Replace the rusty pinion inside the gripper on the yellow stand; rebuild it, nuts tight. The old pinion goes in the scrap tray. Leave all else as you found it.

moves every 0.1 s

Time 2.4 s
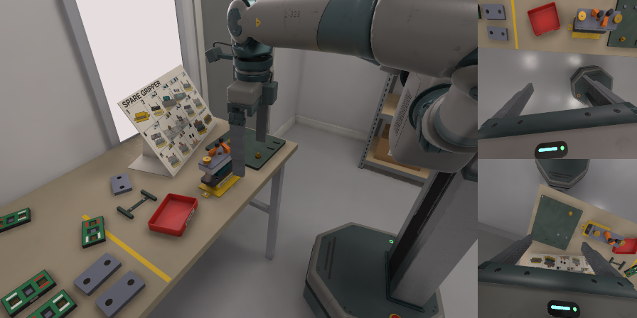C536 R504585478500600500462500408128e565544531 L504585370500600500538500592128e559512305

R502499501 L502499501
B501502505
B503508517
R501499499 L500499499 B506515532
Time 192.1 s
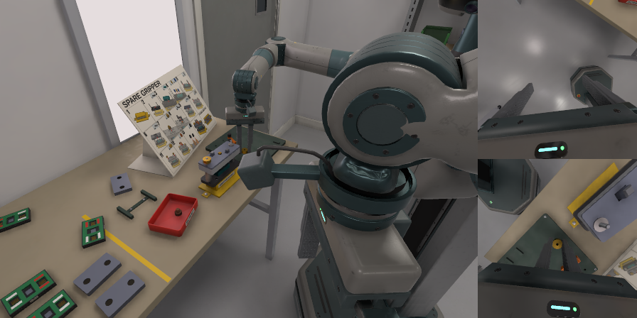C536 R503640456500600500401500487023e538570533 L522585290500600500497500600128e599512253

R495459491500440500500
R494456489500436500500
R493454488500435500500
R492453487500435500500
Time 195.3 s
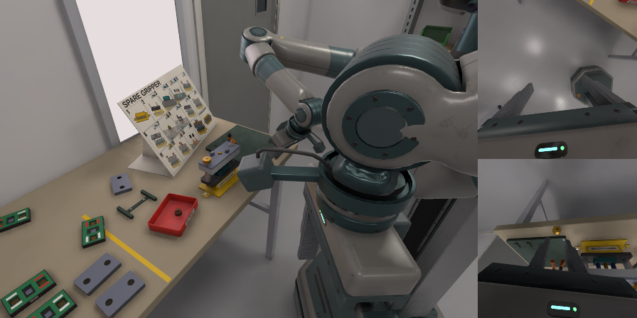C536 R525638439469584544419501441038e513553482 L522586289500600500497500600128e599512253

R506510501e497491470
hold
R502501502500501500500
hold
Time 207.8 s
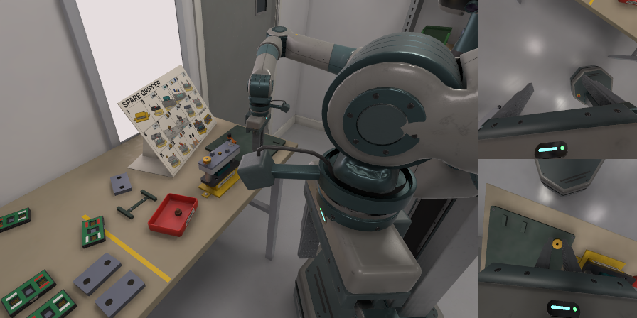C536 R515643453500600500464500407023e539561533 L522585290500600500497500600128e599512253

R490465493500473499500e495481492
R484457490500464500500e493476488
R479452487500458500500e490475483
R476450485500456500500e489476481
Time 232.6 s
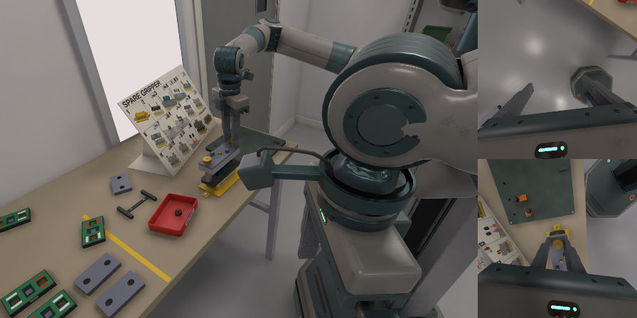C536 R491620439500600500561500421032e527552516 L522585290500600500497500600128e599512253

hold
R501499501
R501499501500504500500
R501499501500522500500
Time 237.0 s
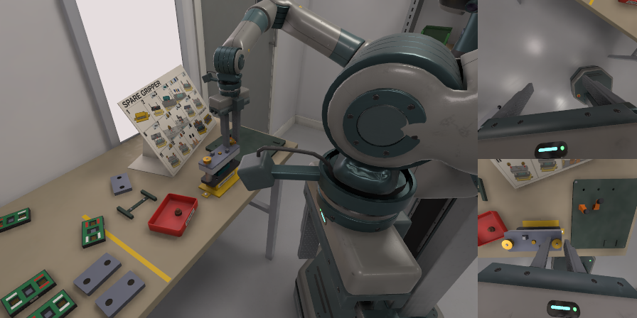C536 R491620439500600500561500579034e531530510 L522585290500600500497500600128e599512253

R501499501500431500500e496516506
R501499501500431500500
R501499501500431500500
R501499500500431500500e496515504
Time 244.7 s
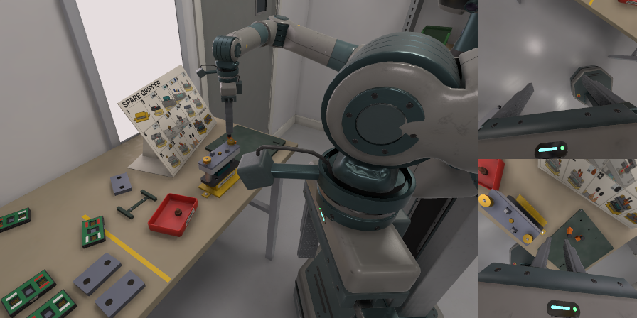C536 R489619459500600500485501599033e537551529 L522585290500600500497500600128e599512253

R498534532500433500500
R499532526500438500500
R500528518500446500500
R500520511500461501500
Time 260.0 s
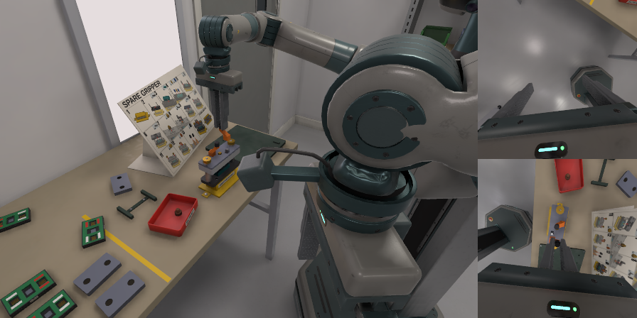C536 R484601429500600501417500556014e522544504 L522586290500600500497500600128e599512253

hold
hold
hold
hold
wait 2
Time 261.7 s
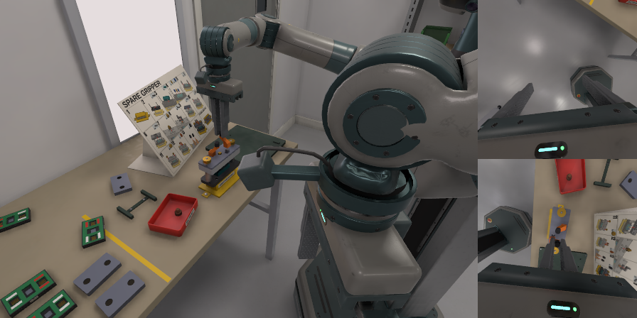C536 R484606428500600500417500556014e522547504 L522585290500600500497500600128e599512253

R501514501
R501511501
R501508501
R501505501
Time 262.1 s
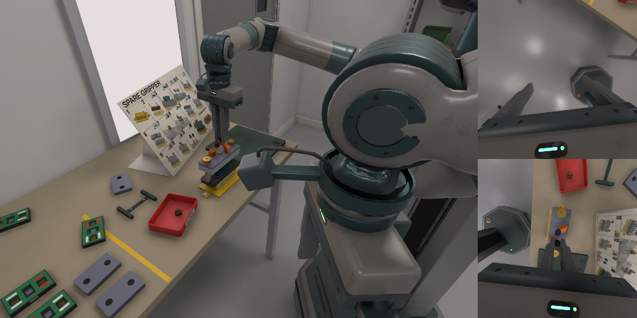C536 R484611428500600500417500556014e521549505 L522585290500600500497500600128e599512253

R501503501
R501502501
hold
hold
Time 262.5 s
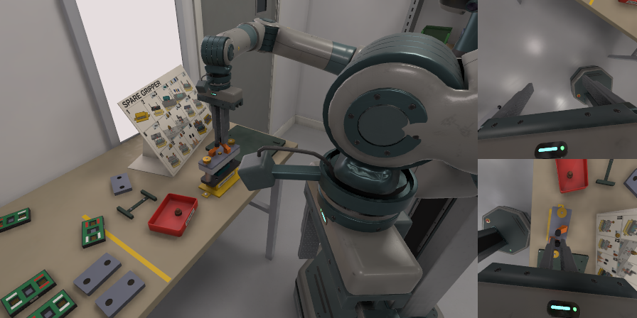C536 R484611428500600500417500556014e521549505 L523585290500600500497500600128e599512253

R501501501500500500520
hold
hold
hold
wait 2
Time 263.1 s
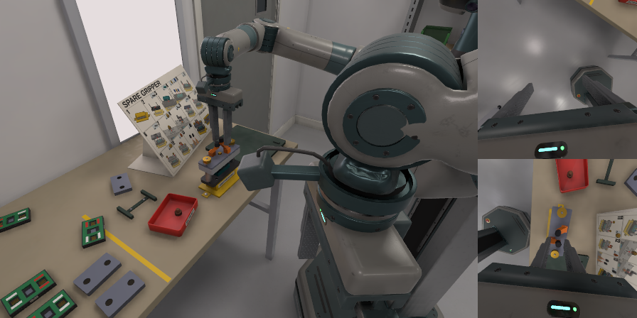C536 R484612428500600500417500556034e521550505 L522585290500600500497500600128e599512253

R501496501
R501492501
R501488501
R502484500500500500540
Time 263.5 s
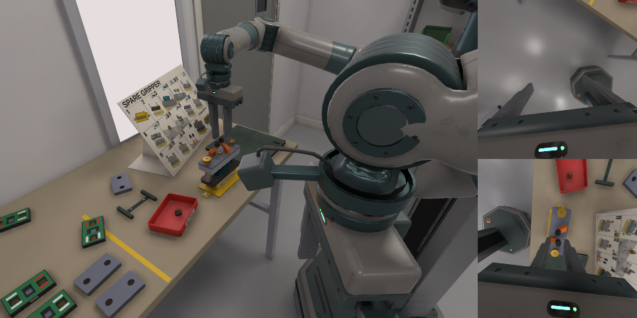C536 R484610428500600500417500556039e521549505 L522585290500600500497500600128e599512253

R505480498500500500540
R510477494500500500540
R517474488500500500540
R524471482500500500533
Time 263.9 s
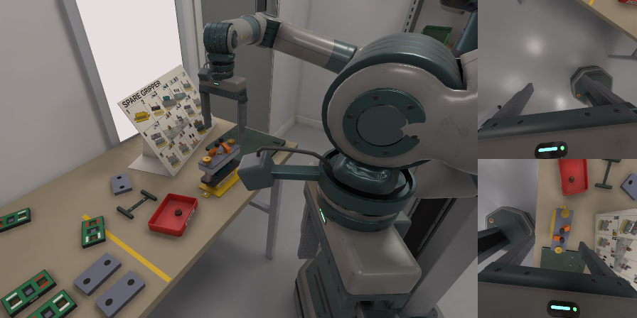C536 R488602425500600500417500556127e522545503 L522585290500600500497500600128e599512253

R528471479
R528473479
R524478482
R518484487
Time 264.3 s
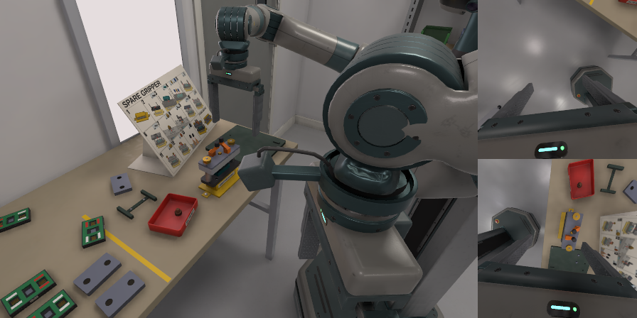C536 R496594418500600500417499556127e522539499 L523585290500600500497500600128e599512253

R512490492
hold
hold
hold
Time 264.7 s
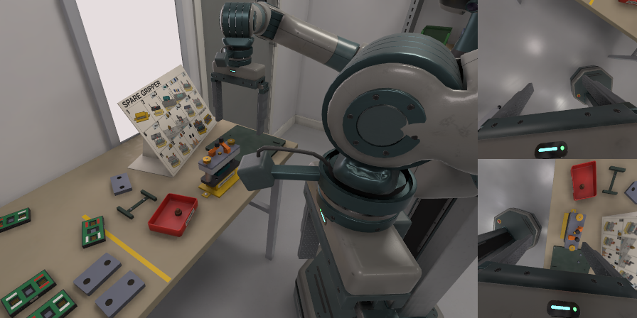C536 R498592417500600500417500556127e522537497 L522585290500600500497500600128e599512253

hold
hold
hold
hold
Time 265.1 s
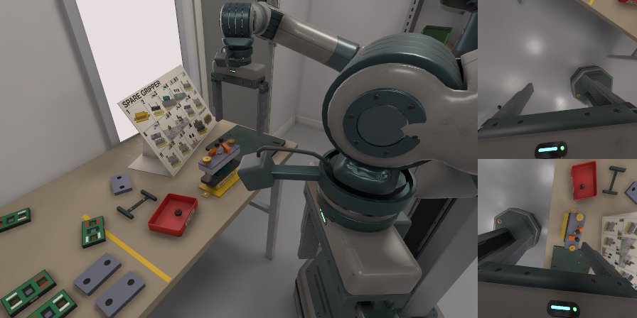C536 R498592417500600500417500556127e522537497 L522585290500600500497500600128e599512253

hold
hold
hold
hold
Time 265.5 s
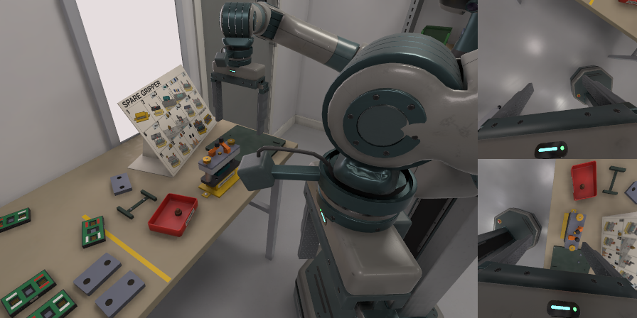C536 R498592417500600500417500556127e522537497 L522585290500600500497500600128e599512253

done
